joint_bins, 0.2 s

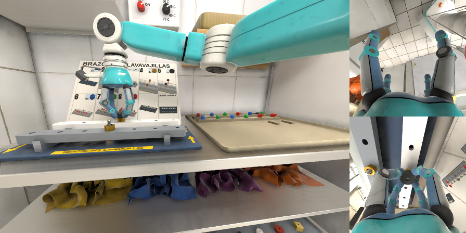R joints 90 34 -63 74 90 -101 124, 533 -113 69, -2 0 -100, 41 -91 -1, 24, tips 0 -19 123, 19 0 123, 0 19 123, -19 0 122. L joints 80 100 -52 136 -63 94 -32, 296 340 127, -1 0 -100, 0 -100 0, 126, tips 0 73 123, 73 0 123, 0 -73 123, -73 0 123. Torso joints 366. Base. Head -34 12. Camera 155 -52 131, 81 -55 -20, -56 -83 0

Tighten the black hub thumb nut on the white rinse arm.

127 127 130 129 126 127 209 20 128 128 128 128 128 128 128 128 128 128 128 128 128 128 128 128 128 128 128 255 128 128 128 128 128 128 128 128 128 128 128 128 128 128 128 128 128 128
